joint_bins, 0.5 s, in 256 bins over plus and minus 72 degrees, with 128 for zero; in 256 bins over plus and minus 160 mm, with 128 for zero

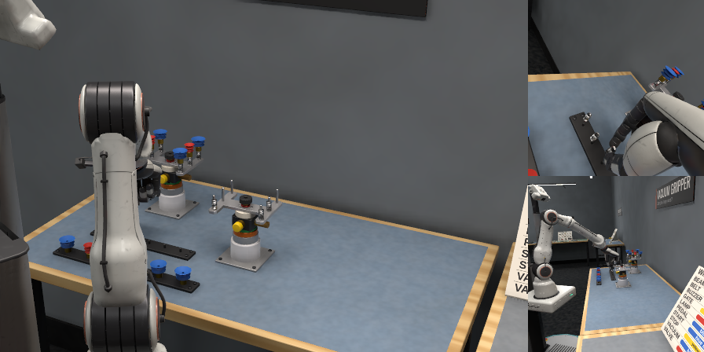R joints -56 9 114 -8 23 -3, 374 504 65, 0 0 -100, 57 82 0, 0, tips 21 51 176, 23 82 178, 9 62 99, -14 58 87, -30 56 79. Torso joints 405. Camera -455 -955 917, 60 69 -41, 76 -65 1

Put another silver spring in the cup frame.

139 115 118 134 155 101 0 128 128 128 128 128 128 128 128 128 128 128 128 128 128 128 128
